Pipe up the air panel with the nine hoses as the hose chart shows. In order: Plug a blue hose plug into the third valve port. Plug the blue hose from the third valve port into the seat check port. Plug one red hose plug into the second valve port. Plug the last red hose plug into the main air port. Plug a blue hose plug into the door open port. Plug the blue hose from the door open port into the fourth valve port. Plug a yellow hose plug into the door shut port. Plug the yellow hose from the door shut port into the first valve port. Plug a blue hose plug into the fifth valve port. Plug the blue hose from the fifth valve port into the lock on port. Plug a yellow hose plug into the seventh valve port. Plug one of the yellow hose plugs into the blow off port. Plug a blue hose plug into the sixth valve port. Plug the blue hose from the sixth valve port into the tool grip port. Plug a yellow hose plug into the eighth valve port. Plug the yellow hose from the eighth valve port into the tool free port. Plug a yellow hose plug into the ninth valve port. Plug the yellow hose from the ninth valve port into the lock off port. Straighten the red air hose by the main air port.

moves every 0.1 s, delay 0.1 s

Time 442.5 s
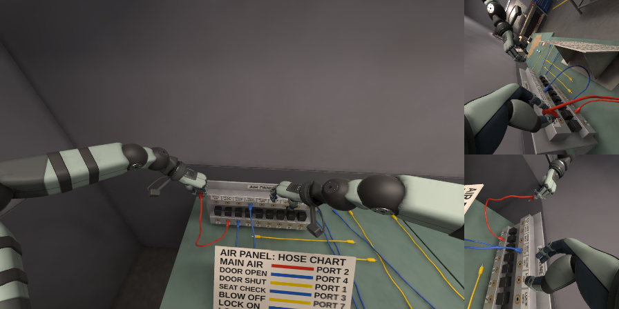C534 R542605330503597525425486565036t512515604i520563605m506564605r492534555e608537258 L473610343506598519400505503003t513472604i514451606m506462553r492464547e406542283

L508505506513501500500
L508506506512500499500e498507504
L509507506512500499500
L509507506512500499500
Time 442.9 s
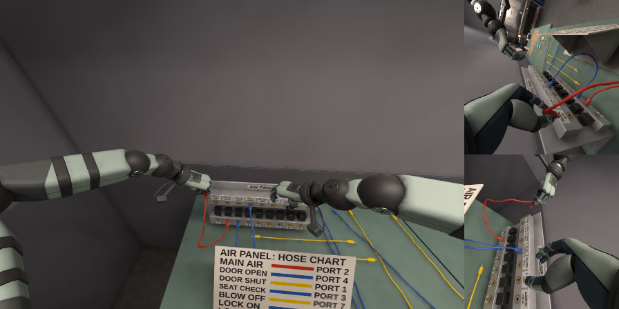C534 R542605331503597525425486565036t512515604i520563605m506564605r492534555e608537258 L477613348507593537400506504003t513472604i514451606m506462553r492464547e405545284

L509507506513500500500
L509509506512500500500
L508510506512500499500
L508510505511500499500
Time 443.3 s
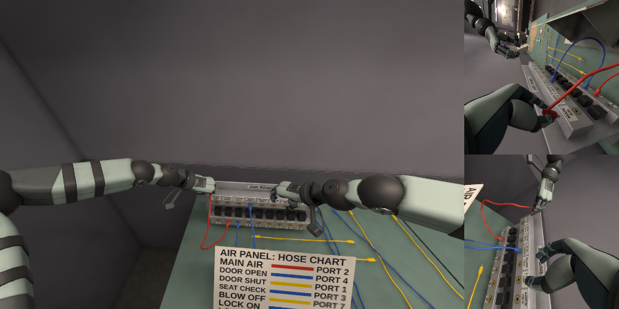C534 R542605331503597525425486565036t512515604i520563605m506564605r492534555e608537258 L480616351507586551400505505003t513472604i514451606m506462553r492464547e405546285

L506510504509500499500
L505508502506500500500
L503505501505500500500
L502502500
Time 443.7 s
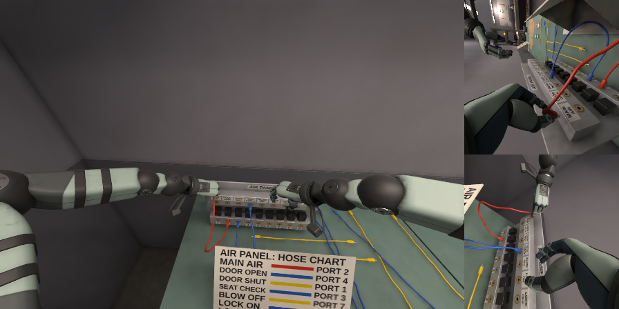C534 R542605330503597525425486565036t512515604i520563605m506564605r492534555e608537258 L483620354507578562400505506003t513472604i514451606m506462553r492464547e406549288

L500500499
hold
hold
hold
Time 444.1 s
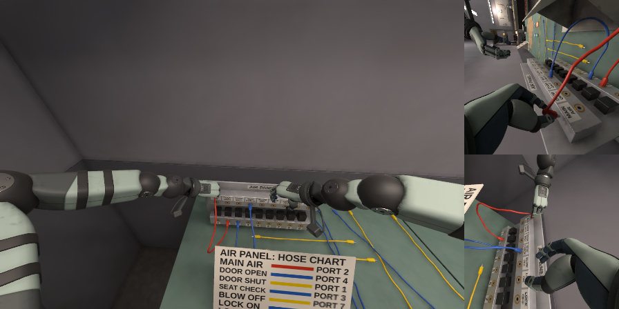C534 R542605330503597525425486565036t512515604i520563605m506564605r492534555e608537258 L483621354507577564400505506003t513472604i514451606m506462553r492464547e406550288

hold
hold
L499499499
hold
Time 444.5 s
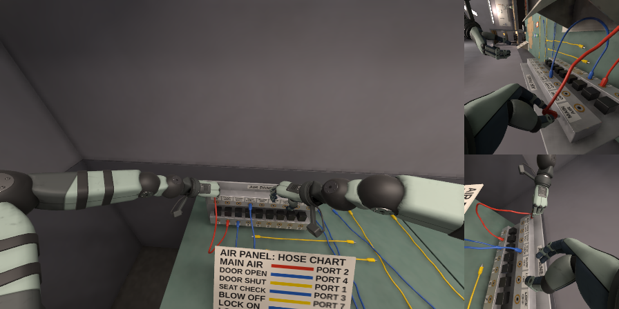C534 R542605330503597525425486565036t512515604i520563605m506564605r492534555e608537258 L483621354507577564400505506003t513472604i514451606m506462553r492464547e406550288

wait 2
L500500500
L501501500
L501502500
L501502500
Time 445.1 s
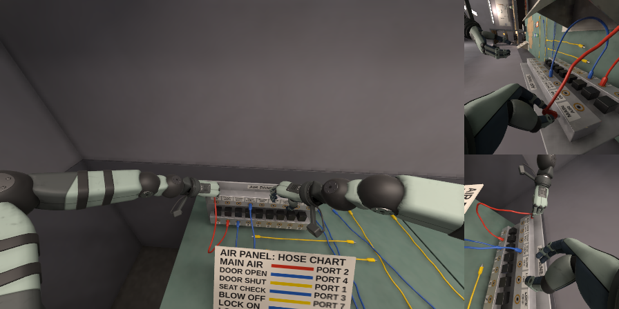C534 R542605330503597525425486565036t512515604i520563605m506564605r492534555e608537258 L483621354507577564400505506003t513472604i514451606m506462553r492464547e406550288

L500503499
L500503498
L500503497
L499503496
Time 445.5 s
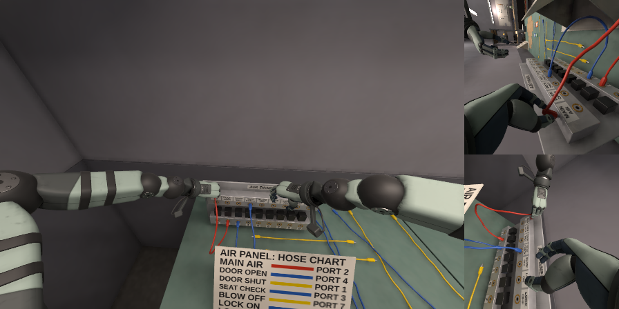C534 R542605330503597525425486565036t512515604i520563605m506564605r492534555e608537258 L483622355507577564400505506003t513472604i514451606m506462553r492464547e407550289

L499504496
L499504497
L500504498
L500503498
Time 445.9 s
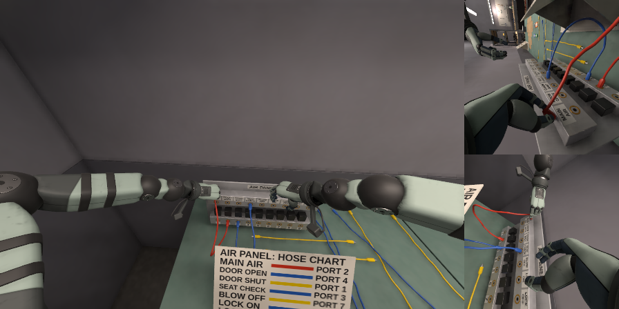C534 R542605331503597525425486565036t512515604i520563605m506564605r492534555e608537258 L483624354508577564400505506003t512472604i514451606m506462553r492464547e406551289

L500504498
L499504497
L499503497
L500503496
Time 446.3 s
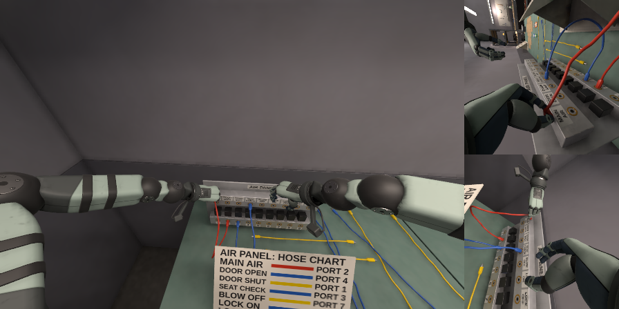C534 R542605331503597525425486565036t512515604i520563605m506564605r492534555e608537258 L483626353507577564400505506003t512472604i514451606m506462553r492464547e406552289

L500503496
L499503496
L499503497
L500503497
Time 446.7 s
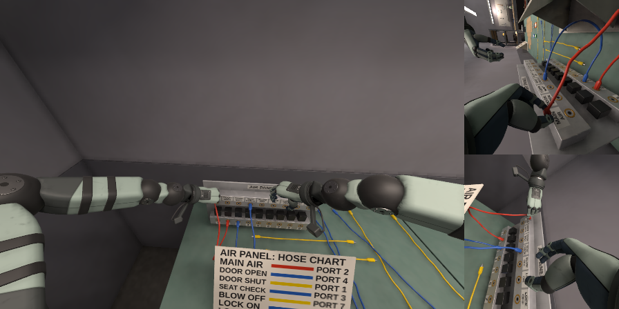C534 R542605331503597525425486565036t512515604i520563605m506564605r492534555e608537258 L483627352507577564400505506003t512472604i514451606m506462553r492464547e406553289

L500503498
L500502498
L500502498
hold
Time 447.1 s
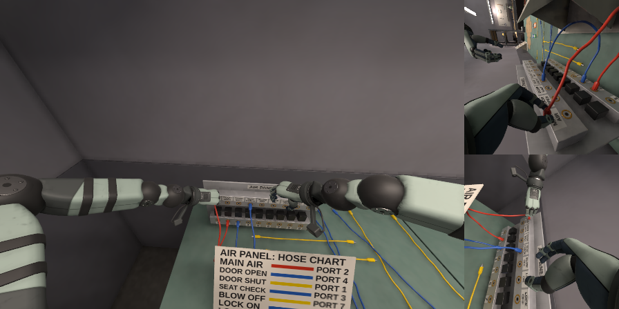C534 R542605330503597525425486565036t512515604i520563605m506564605r492534555e608537258 L483628351507577564400505506003t512472604i514451606m506462553r492464547e406553290

hold
hold
L500499497t504489497i501511496r500499500
L500499496
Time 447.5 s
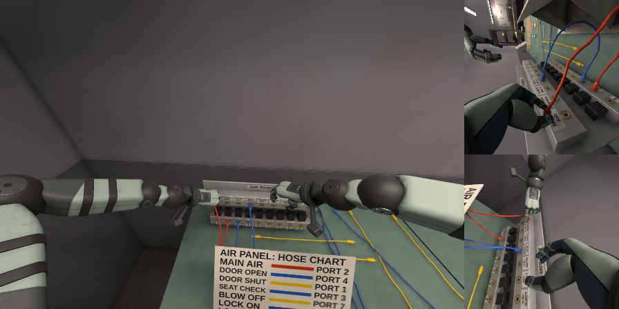C534 R542605331503597525425486565036t512515604i520563605m506564605r492534555e608537258 L483629351507577564400505506003t512472604i514451606m506462553r492464547e406553290

L499499495
L499499494
L499499493e496503498
L499499493
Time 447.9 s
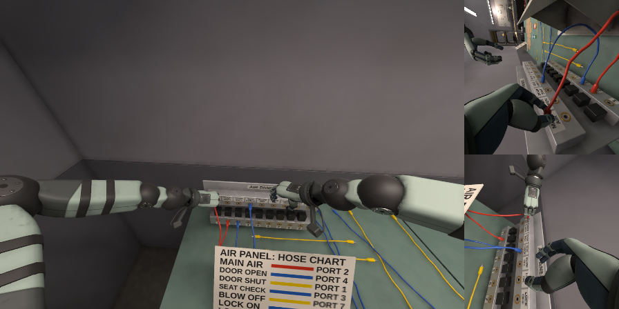C534 R542605331503597525425486565036t512515604i520563605m506564605r492534555e608537258 L483629349507577564400505506003t514472605i513451606m506462553r492463547e405553289

L499501494t500489496
L500504495
L500506496
L500507497
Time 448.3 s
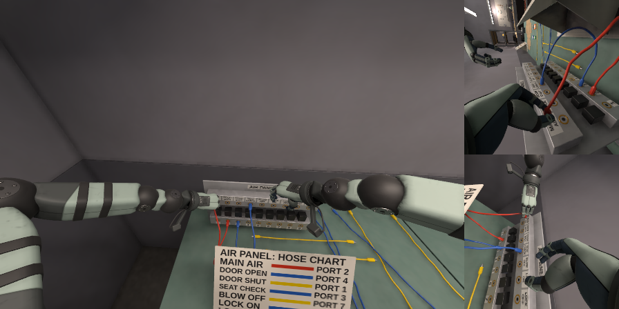C534 R542605331503597525425486565036t512515604i520563605m506564605r492534555e608537258 L483630347508577564400505506003t514472604i513451606m506462553r492463547e404554288

L500508498
L500507499
L500506499500501500500
L500507499
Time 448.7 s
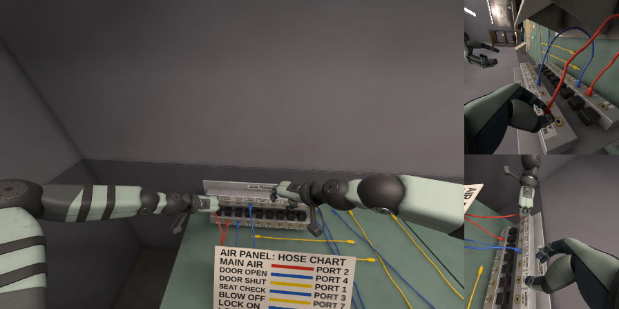C534 R542605331503597525425486565036t512515604i520563605m506564605r492534555e608537258 L483633347508577564400505506003t513472604i513451606m506462553r492463547e404556289

L500507499
L500507499499500499500
L500507499
L500507500t500489497
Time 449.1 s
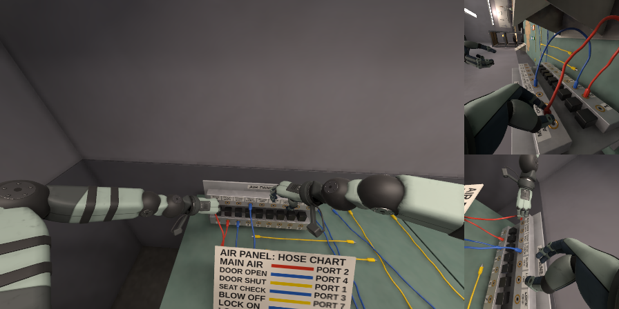C534 R542605331503597525425486565036t512515604i520563605m506564605r492534555e608537258 L483636347509577563400506506003t513472604i513451606m506462553r492463547e404558290

L500506501
L500505500
L500504499
L500502500
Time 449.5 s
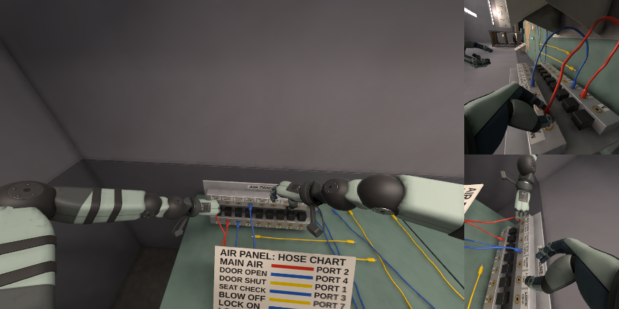C534 R542605330503597525425486565036t512515604i520563605m506564605r492534555e608537258 L483639348509577563400506507003t513472605i513451606m506462553r492463547e405559291

hold
L500500499
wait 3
L500498499501501500500
L500497500
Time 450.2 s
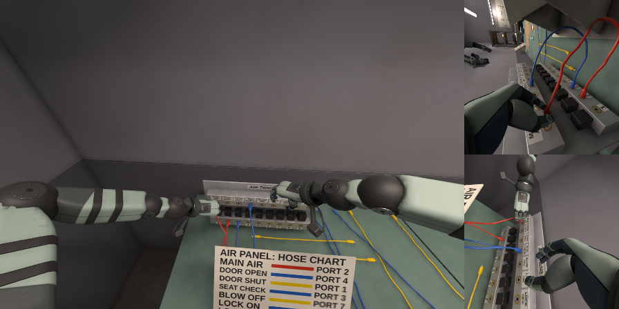C534 R542605330503597525425486565036t512515604i520563605m506564605r492534555e608537258 L483640348509577563400506506003t513472605i513451606m506462553r492463547e405560292

L500497501502501501500
L500497501502501501500
hold
hold
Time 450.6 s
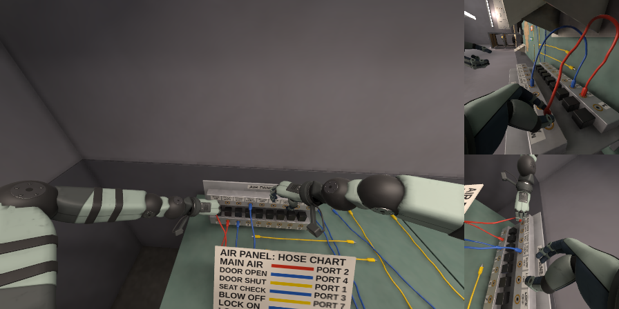C534 R542605330503597525425486565036t512515604i520563605m506564605r492534555e608537258 L483639348509576564400505508003t513472605i513451606m506462553r492463547e405559292

Lt500489497
hold
hold
L501499499
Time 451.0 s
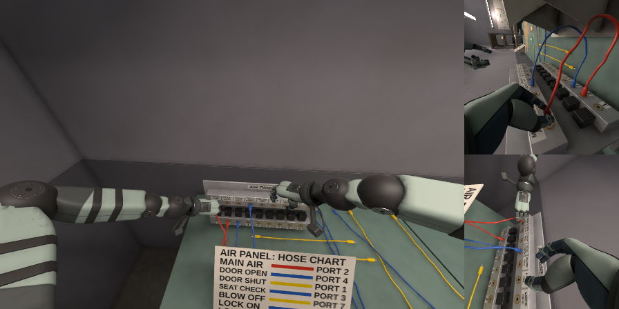C534 R542605330503597525425486565036t512515604i520563605m506564605r492534555e608537258 L483639349509576564400505508003t512472605i513451606m506462553r492463547e405559292

L501498499
L501498500
L501498500
hold
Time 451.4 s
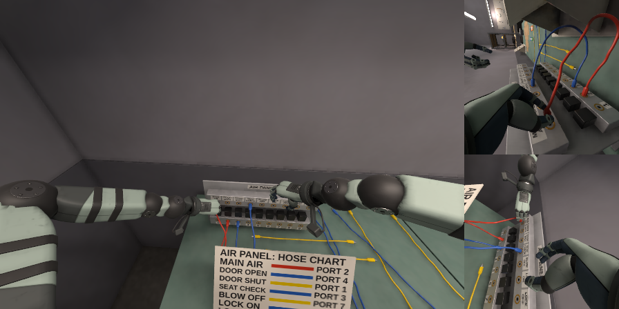C534 R542605330503597525425486565036t512515604i520563605m506564605r492534555e608537258 L483638349509576564400505508003t512472605i513451606m506462553r492463547e406559292

L500499500
L500499501
hold
L500500500
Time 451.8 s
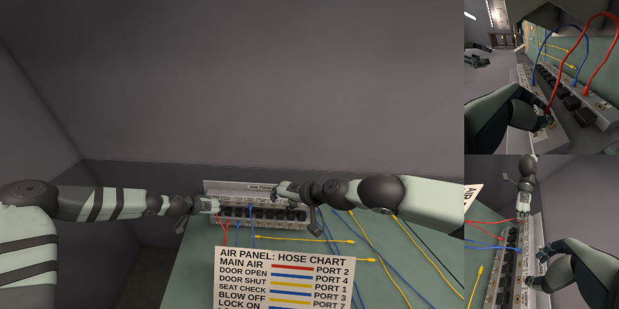C534 R542605330503597525425486565036t512515604i520563605m506564605r492534555e608537258 L483638350509576564400505508003t512472605i513451606m506462553r492463547e406559292

L500500500
L500499500
hold
hold
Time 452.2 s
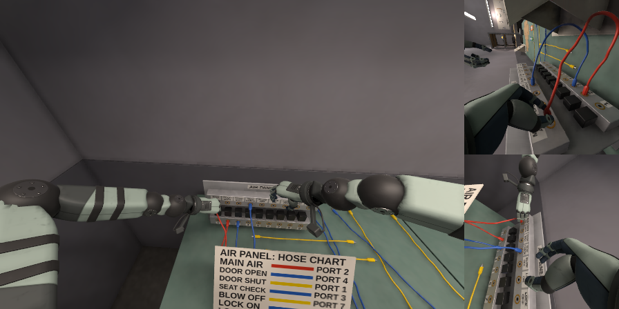C534 R542605330503597525425486565036t512515604i520563605m506564605r492534555e608537258 L483638350509576564400505508003t512472605i513451606m506462553r492463547e406559292

hold
hold
L501501500
L501502501499500500500
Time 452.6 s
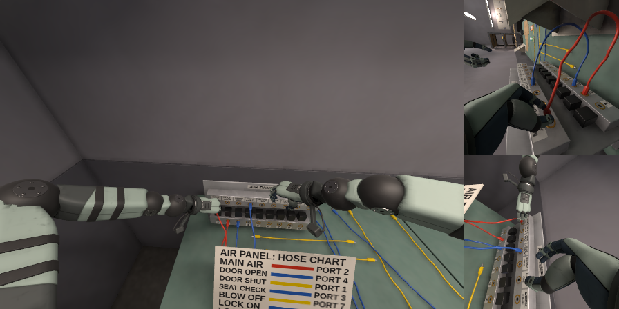C534 R542605331503597525425486565036t512515604i520563605m506564605r492534555e608537258 L483638350509576564400505508003t512472605i513451605m506462553r492463547e406559293

L500501501
L499501501499500500500
L499502501499500500500
L500502501498500500500
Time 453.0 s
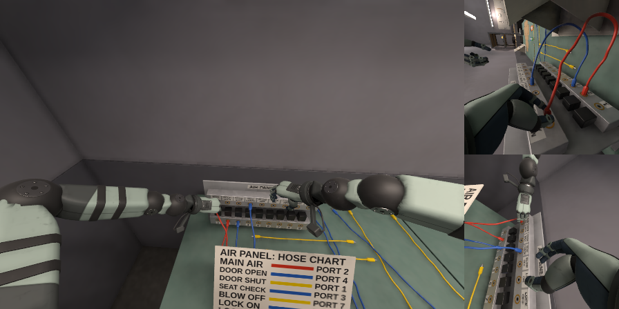C534 R542605331503597525425486565036t512515604i520563605m506564605r492534555e608537259 L483639351509577563400505508003t512472605i513451605m506462553r492463547e407560293

L500502501
L500502501499500500500
hold
hold
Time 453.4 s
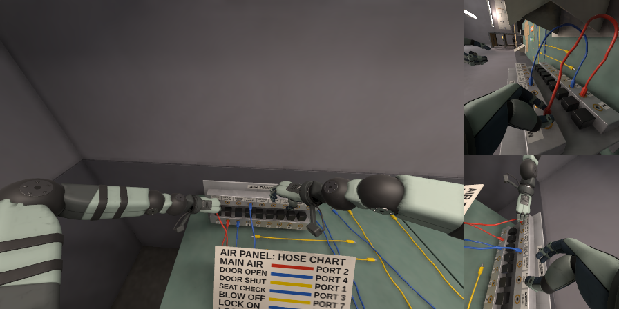C534 R542605331503597525425486565036t512515604i520563605m506564605r492534555e608537259 L483640351509578562400505508003t512472605i513451605m506462553r492463547e407560294

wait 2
Lt501482493i503517493m500500501r500501500
Lt502473488i505525487
Lt503472487i505527486
Lm500500499
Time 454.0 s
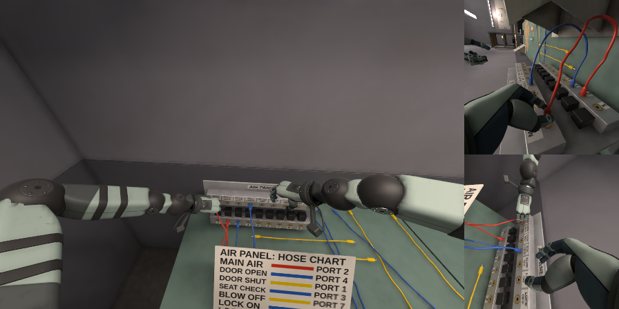C534 R542605331503597525425486565036t512515604i520563605m506564605r492534555e608537259 L483640351509578562400505508002t512471604i514451605m506462554r492464547e408560294

hold
L500500501r500499500
L500500502
L499499502
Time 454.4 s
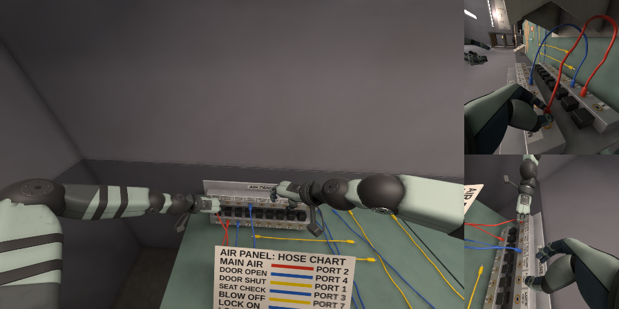C534 R542605331503597525425486565036t512515604i520563605m506564605r492534555e608537259 L483640351509578562400505508001t512471604i513451605m506462553r492464547e408560294

L499499503
hold
L500500503
L500500503
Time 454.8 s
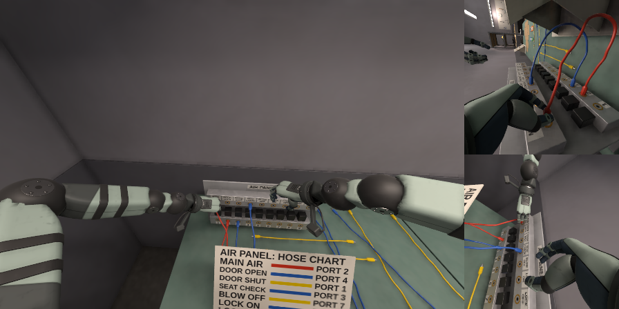C534 R542605331503597525425486565036t512515604i520563605m506564605r492534555e608537259 L483640352509578561400505509001t512471604i513451605m506462553r492463547e408560294

L500500503
L500500504
hold
L500499505
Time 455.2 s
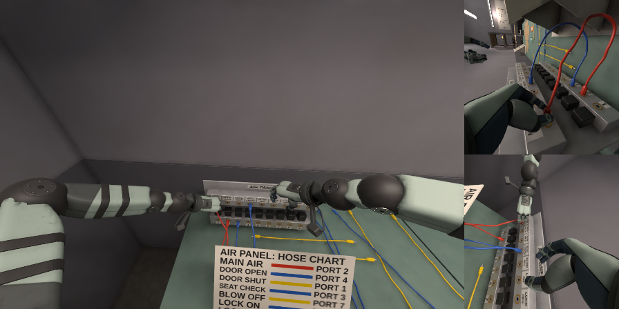C534 R542605331503597525425486565036t512515604i520563605m506564605r492534555e608537259 L483640352509578561401505509001t513471604i513451605m506462553r492463547e408560295

L500499505
L500499506
L500500506
L500499507
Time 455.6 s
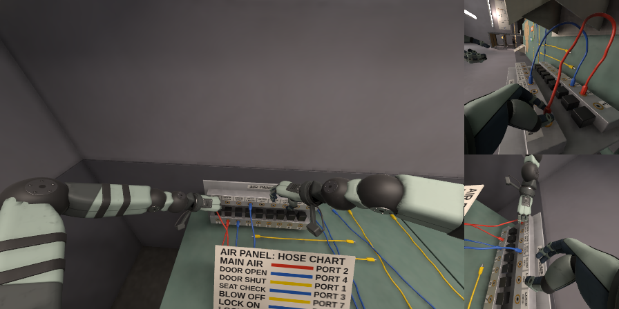C534 R542605331503597525425486565036t512515604i520563605m506564605r492534555e608537259 L484640353509579561401505509001t513471604i513451605m506462553r492463547e409560295

L500499507t500473487
L500499508
L500499508
hold
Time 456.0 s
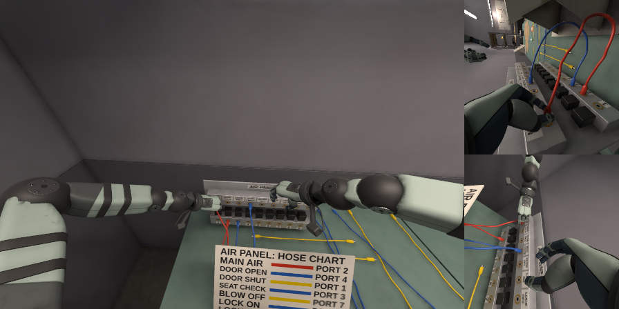C534 R542605331503597525425486565036t512515604i520563605m506564605r492534555e608538260 L484640354509579561401505509001t514471604i513451605m506462553r492463547e409560296

hold
L500499508
L500499509
L500499510
hold
L501499508
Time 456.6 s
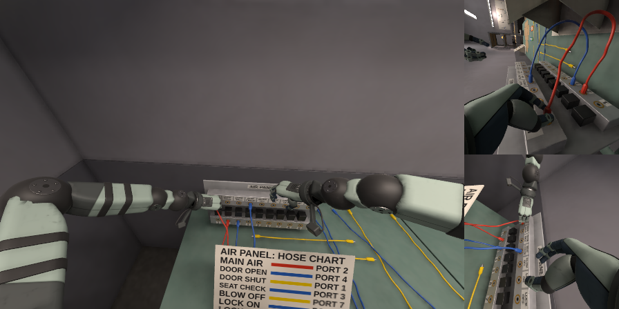C534 R542605331503597525425486565036t512515604i520563605m506564605r492534555e608538260 L484640355509579561401505509001t513471604i513451605m506462553r492463547e410560296

hold
L500499508
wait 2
L500499507t499475489i505526487
L500499506t499476489i505525488
L500499504t498477490i504524489
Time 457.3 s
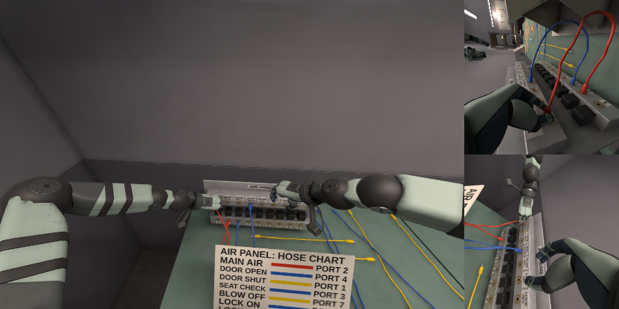C534 R542605331503597525425486565036t512515604i520563605m506564605r492534555e608538260 L484640355509579561401505509002t513471604i514451605m506462553r492463547e410560296

L500499503i504523489
L500499502t499478490
L500499501t499478491
L500499500
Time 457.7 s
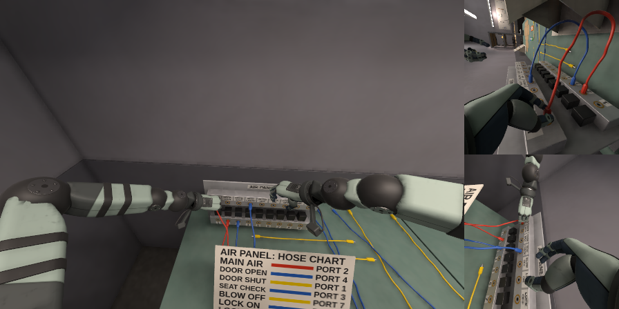C534 R542605331503597525425486565036t512515604i520563605m506564605r492534555e608537259 L484640354509579561401505509002t512471604i514451606m506462553r492463547e409560295

L500499498i503522490
L500499497
L500499496t500478491i503521490
L500499495t501478491
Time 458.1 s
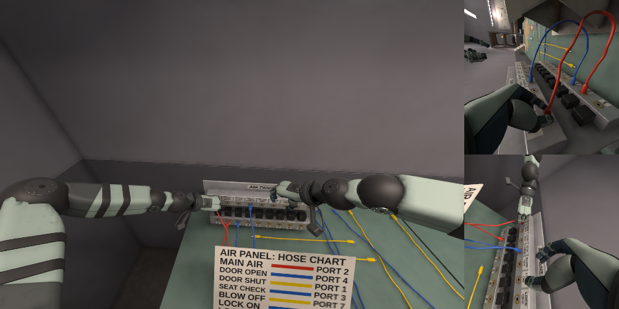C534 R542605331503597525425486565036t512515604i520563605m506564605r492534555e608537258 L483640353509578562400505508002t511471604i515452606m506462553r492463547e408560294

L500499495
L500499495e498503500
hold
hold
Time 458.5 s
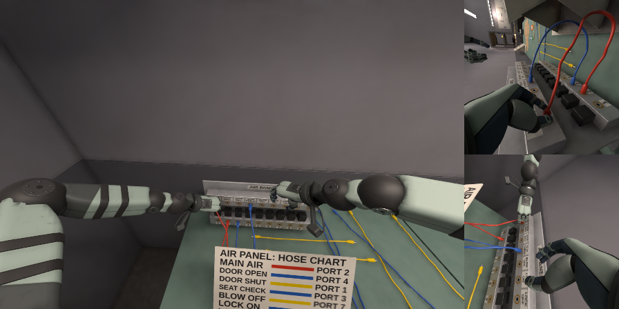C534 R542605330503597525425486565036t512515604i520563605m506564605r492534555e608537258 L483640352509578562400505508002t510471604i514452606m506462553r492463547e407560293

hold
L500499498500500500500t504478491
hold
hold
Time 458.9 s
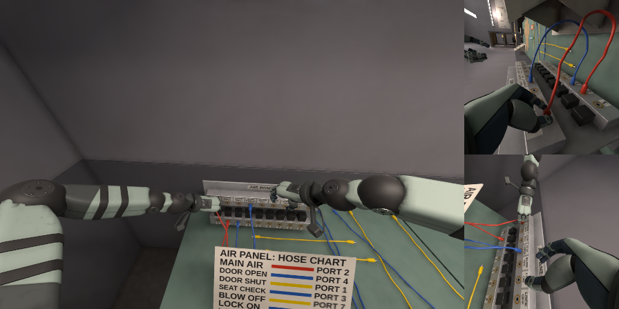C534 R542605330503597525425486565036t512515604i520563605m506564605r492534555e608537258 L483640352509578562400505508002t510471604i514452606m506462553r492463547e407560293

hold
Lt502487496i501513495
Lt500498499i500502499
Lt500501500i500499500
hold
Lt501501500i501500500
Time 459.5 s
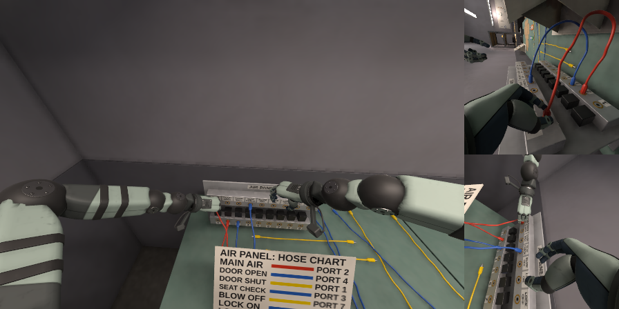C534 R542605330503597525425486565036t512515604i520563605m506564605r492534555e608537258 L483640352509578562400505508005t509473604i514449606m506462553r492463547e407560294

Li500499500
Lt501504500i500496500
Lt501507500i499492499m500501504r500502503
Lt502508500i499492499m500501506r500501504
Lt502505500m500501507r500501504
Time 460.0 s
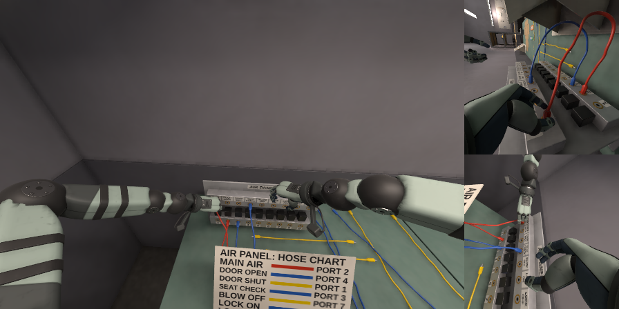C534 R542605330503597525425486565036t512515604i520563605m506564605r492534555e608537258 L483640352509578562400505508012t511478604i514445605m506463554r492464548e407560294

Lm500500505r500501505
Lt501500500m500500504
Lr500501504
hold
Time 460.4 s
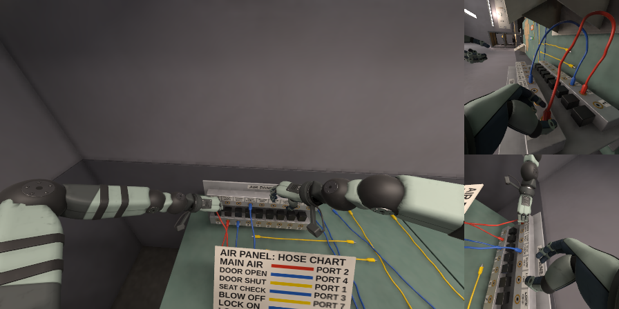C534 R542605330503597525425486565036t512515604i520563605m506564605r492534555e608537258 L483640352509578562400505508017t512481604i513440605m506463561r492466554e407560294

hold
hold
L500499499
L500496499
L500494499500501500500
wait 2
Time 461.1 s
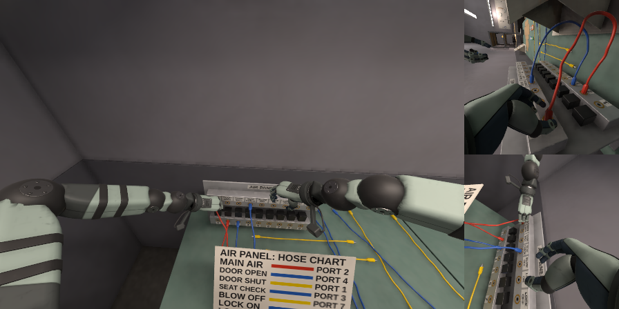C534 R542605330503597525425486565036t512515604i520563605m506564605r492534555e608537258 L483639352509578562400505508017t512481604i513440605m506463562r492466556e407560293

L499499498
L499495494
R500500499501499499500 L499489489
R500500499 L498482485
